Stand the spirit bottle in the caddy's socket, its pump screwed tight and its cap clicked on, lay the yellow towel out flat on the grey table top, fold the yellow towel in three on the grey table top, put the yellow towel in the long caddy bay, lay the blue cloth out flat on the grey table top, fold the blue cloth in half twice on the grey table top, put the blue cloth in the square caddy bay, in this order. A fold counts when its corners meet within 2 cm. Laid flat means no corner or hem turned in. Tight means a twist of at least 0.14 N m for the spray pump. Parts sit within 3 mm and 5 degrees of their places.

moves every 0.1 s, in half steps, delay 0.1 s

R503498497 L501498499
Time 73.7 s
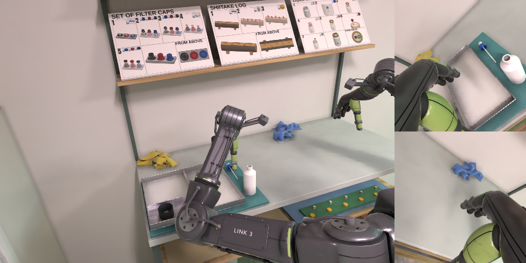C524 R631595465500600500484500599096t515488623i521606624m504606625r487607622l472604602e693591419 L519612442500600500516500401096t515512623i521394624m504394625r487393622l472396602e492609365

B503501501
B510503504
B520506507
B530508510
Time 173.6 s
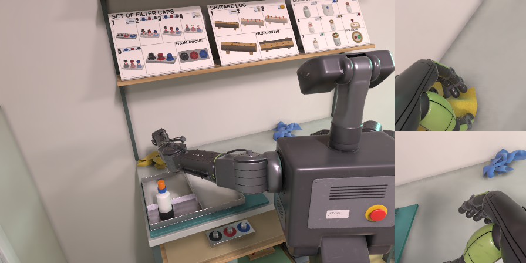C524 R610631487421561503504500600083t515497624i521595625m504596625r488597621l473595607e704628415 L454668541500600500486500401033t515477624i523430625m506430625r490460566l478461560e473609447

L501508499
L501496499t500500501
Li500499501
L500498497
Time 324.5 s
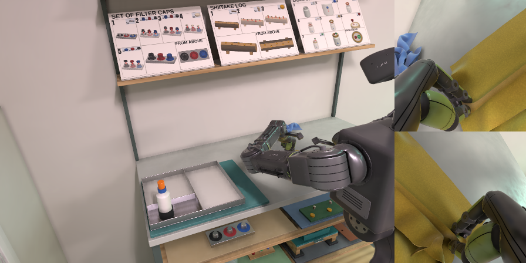C524 R646669499500600500548499588000t515530623i525545624m506543624r490541557l479541552e706613494 L605668535500600501429501430000t515464623i524453625m506456623r490457556l478458551e545623456

Rr499501499l500501499
hold
Rr500501499
Rr500502499
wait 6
R501490499500498500500e501482504 L497488497500498500500
R501476501500494500500e500460508 L493472496500494500500
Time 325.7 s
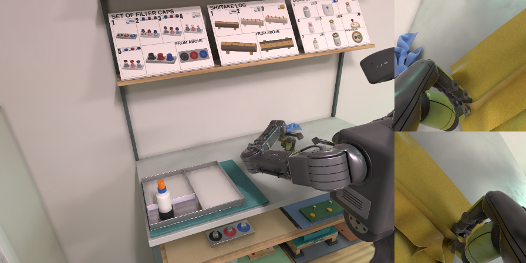C524 R646668499500600500548500588000t515530623i525545624m506544624r490543556l478542551e706613494 L605668535500600501429501430000t515464623i524453625m506456623r490457556l478458551e545623456

R500456506503488497500e500436511 L486452494504488499500
R498442510504482496500e501420510 L482438487506484497500
R497432517509476494500t504531488e507408507 L471430481509476494500t504467484
R497430520510470493500e511410497 L465432475510470493500
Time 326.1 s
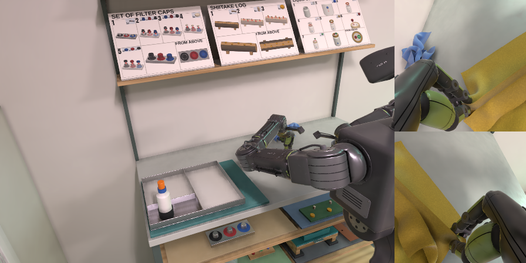C524 R646659502502600503539497592000t514530623i525545624m506544624r490543556l478542551e707601496 L602658533501600504436504423000t515463623i524453625m506456623r490457556l478458551e540619455

R494428525511468495500 L464428477511468495500
R494432528511468495500 L465434475511470495500
R491436531514468495500 L466436477514470495500
R487440532516468496500e524462485 L468438475514468495500
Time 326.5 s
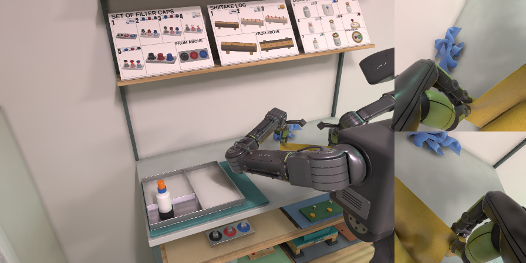C524 R645644508505599512516487598000t514531623i525545624m506544624r490543556l478542551e711585495 L595644529504599514456514411000t515463624i524453625m506457623r490457556l478458551e530617449

R484442532516470496500 L469440474513468496500
R484442532516470496500 L472442474514470497500
R483442531516468499500 L474442476514470497500
R481438532516468499500 L475440477514470497500
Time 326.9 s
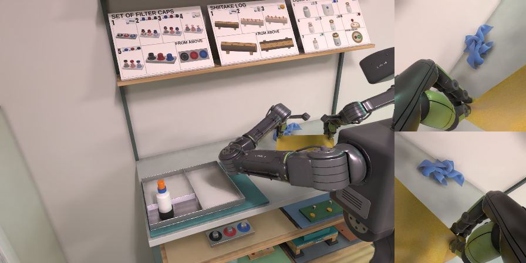C524 R641632516504597524492476597000t514531623i525545624m506544624r490543556l478542551e715578492 L588631524503597525478525406000t516463624i524453625m506457623r490457556l478458551e524614445

R481436532516470499500 L478438477516470499500
R483436531517472500500 L479438476516470502500
R481434529517472503500 L481434474516472502500
R478432527514472503500 L485434476516474502500e504466513
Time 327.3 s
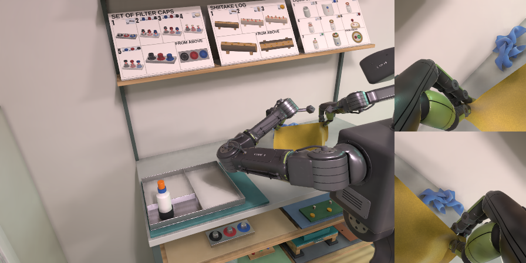C524 R637618523498593536471465589000t514531623i525545624m506544624r490543556l478542551e721575488 L583618520496593537500537407000t516463624i524453625m506458623r490457556l478458551e522611444

R477436522514474503500 L488436479514474503500
R478442518514476503500 L489442483511476503500
R484452515511482503500 L492450486510482502500
R487462513507486502500 L495464489507488502500
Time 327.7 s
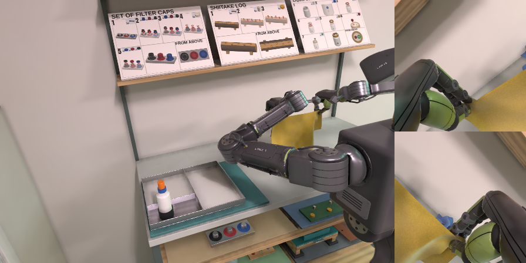C524 R632605529489589544456456578000t514531623i525545624m506544624r490543556l478542551e725573485 L580605516488589544516546413000t516463624i524453625m506458622r490457556l478458551e524604447

R491478506504492501500 L497480491
L499494496500498500500
hold
hold
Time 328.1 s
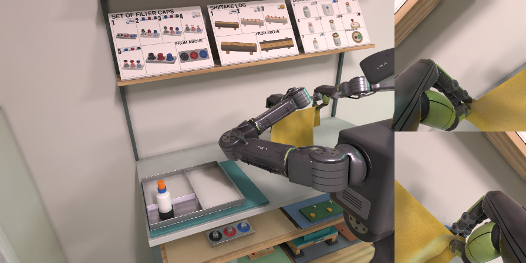C524 R630602530486588545453454575000t514531623i525545624m506544624r490543556l478542551e726572484 L579601516486588546520548414000t516463624i524453625m506458622r490457556l478458551e525602449

hold
hold
hold
hold
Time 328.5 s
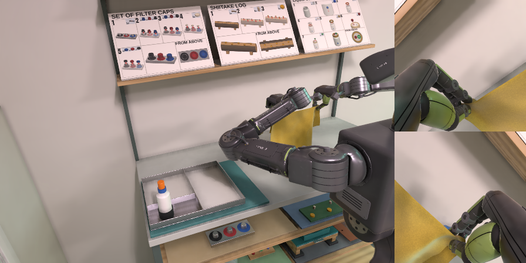C524 R630602530486588545453454575000t514531623i525545624m506544624r490543556l478542551e726572484 L579601516486588546519548414000t516463624i524453625m506458622r490457556l478458551e525602449

hold
hold
hold
hold
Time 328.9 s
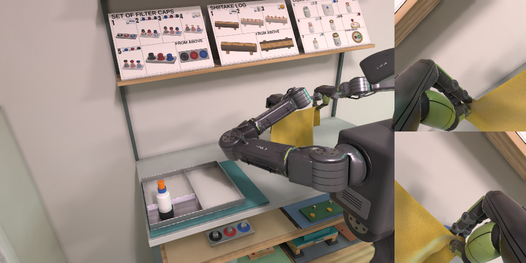C524 R630602530486588545453454575000t514531623i525545624m506544624r490543556l478542551e726572484 L579601516486588546519548414000t516463624i524453625m506458622r490457556l478458551e525602449

hold
hold
hold
hold
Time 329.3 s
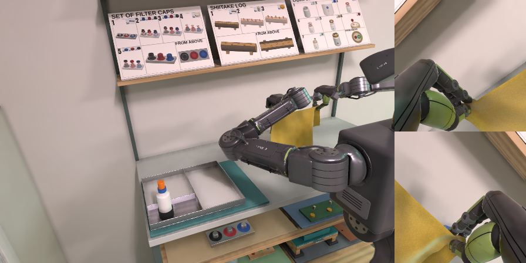C524 R630602530486588545453454575000t514531623i525545624m506544624r490543556l478542551e726572484 L579601516486588546519548414000t516463624i524453625m506458622r490457556l478458551e525602449

hold
hold
hold
hold
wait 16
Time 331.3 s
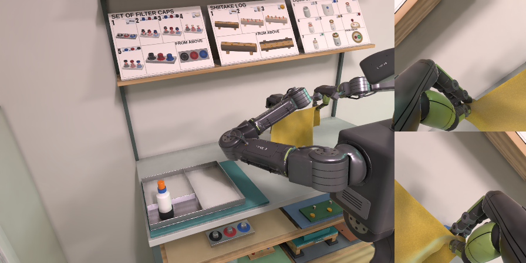C524 R630602530486588545453454575000t514531623i525545624m506544624r490543556l478542551e726572484 L579601516486588546519548414000t516463624i524453625m506458622r490457556l478458551e525602449

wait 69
R499506496499500499500 L500508494
R497518494 L499518490497498500500
R497528489496500499500 L500530486494498500500
R499534484493500498500 L503534480493500498500
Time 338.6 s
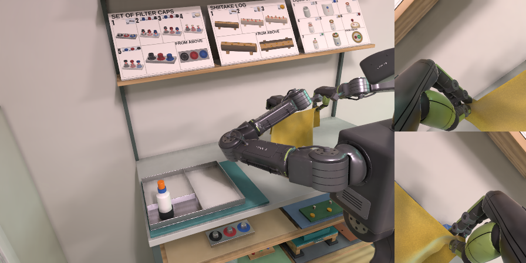C524 R630604530486588545453455576000t514531623i525545624m506544624r490543556l478542551e726573484 L579603515486588545520547414000t516463624i524453625m506458622r490457556l478458551e525603448

R503536477492500497500 L503536472492500497500
R508538468490500496500 L503538463489500497500
R508538459489500497500 L506538458489500497500
R509536455487500496500 L509538455489500497500e496514493
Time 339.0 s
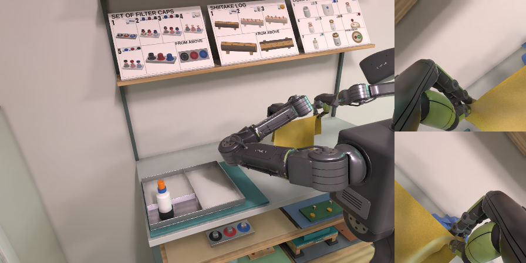C524 R631612525488591539452460578000t514531623i525545624m506544624r490543556l478542551e726575485 L580612509487591539520541411000t516463624i524453625m506458622r490457556l478458551e524607447

R509534455487500496500 L509534455489500497500
R511532456489500497500 L509532458489500497500
R509532458490500496500 L511532459489500497500e497504494
R509532458490500496500t505530487 L512532458489500497500e493488496
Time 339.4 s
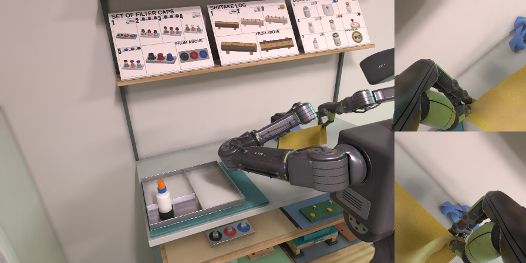C524 R633620516491595531451468581000t514531623i525545624m506544624r490543556l478542551e727577485 L582620500489594532521533408000t516463624i524452625m506458622r490457556l478458551e523611446

R511532456489500497500 L509530458489498497500e490484496
R513532456489500497500 L508532456489500497500e492486494
R512528458490500496500 L511530456490500496500e492486494
R512532461490500496500 L513534456490500496500e496486499
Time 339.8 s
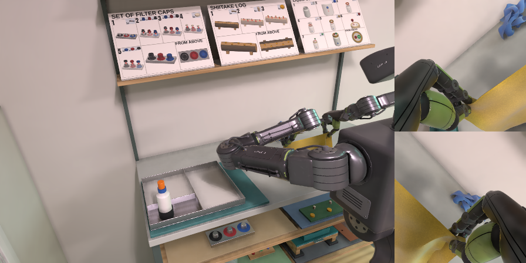C524 R636628507493597524451476584000t514531623i525545624m506544624r490543556l478542551e728579485 L585627491491597524522525406000t516463624i524452625m506458622r490457556l478458551e522608444

R506520475 L513532456492500497500e499484501
L512528461492500497500e500486503
R500498497 L508514473
L503504489497500500500
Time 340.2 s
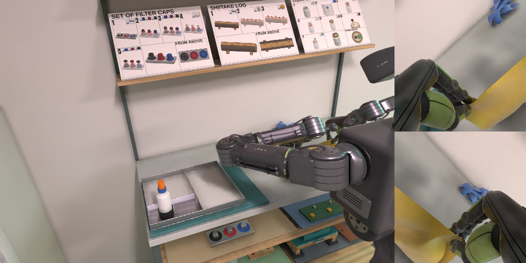C524 R637632501495598520450480585000t514531623i525545624m506544624r490543556l478542551e728580485 L588635482494598518523519405000t516463624i524452625m506458622r490457556l478458551e521605444

L500498497
hold
hold
hold
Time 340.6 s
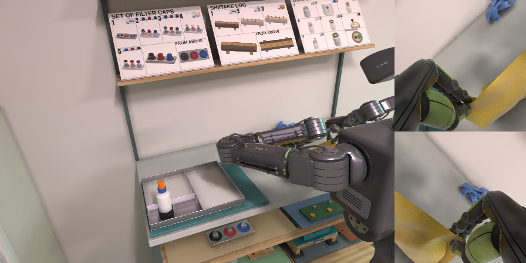C524 R638632501495598519450481585000t514531623i525545624m506544624r490543556l478542551e728580485 L588635481494598517523518404000t516463624i524452625m506458623r490457556l478458551e521605445

hold
hold
hold
hold
